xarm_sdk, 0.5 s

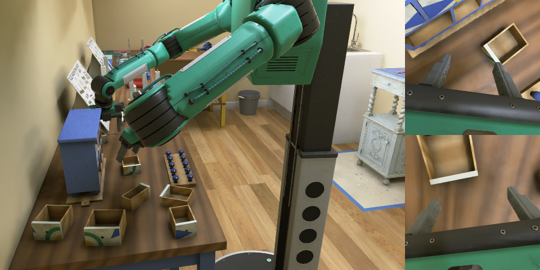R 642 -293 73, 10 -23 -97, -91 -41 0, 107. L 508 15 111, 41 -28 -86, -56 -83 0, 69. Base. Camera 343 1092 625, -7 -92 -39, -100 7 1
right.set_servo_cartesian([641.8, -293.4, 72.7, 180.0, -14.8, -65.8])
right.set_gripper_position(828)
left.set_servo_cartesian([507.7, 14.7, 111.2, 179.9, -30.2, -34.2])
left.set_gripper_position(532)
base.move(0.0, 0.0, 0.0)

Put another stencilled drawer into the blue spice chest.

right.set_servo_cartesian([641.9, -293.7, 72.8, 180.0, -14.8, -65.8])
left.set_servo_cartesian([503.1, -8.2, 96.8, 179.7, -30.4, -54.2])
left.set_gripper_position(593)
